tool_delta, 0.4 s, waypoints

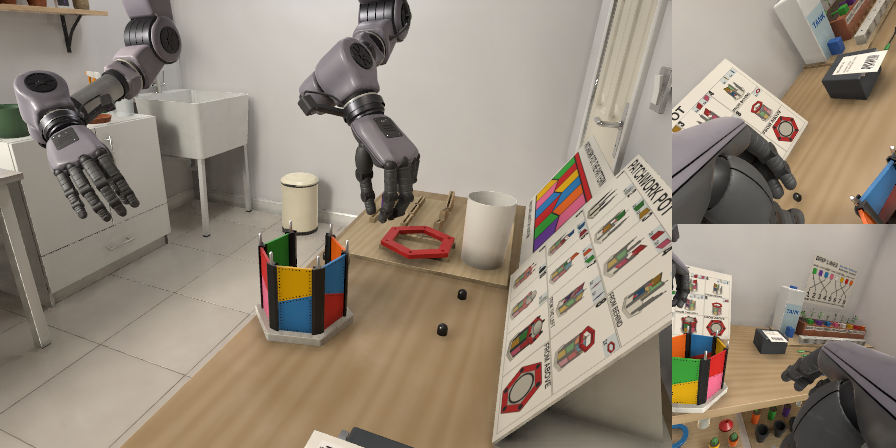R -327 243 650, 46 89 -2, 43 -24 -87, 96, tips 15 -12 123, 26 105 124, 5 106 125, -16 106 122, -40 102 103. L 70 237 618, 1 100 -1, -60 1 80, 18, tips 15 -31 124, 22 -63 125, 5 -64 125, -11 -41 66, -27 -38 60. Base. Camera 426, 1 39 92, 100 -2 0

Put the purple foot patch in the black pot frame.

R500500500t500500500i500500500m500500500r500500500 L488486500499499446501t500500500i500500500m500500500r500500500l500500499 B500500500
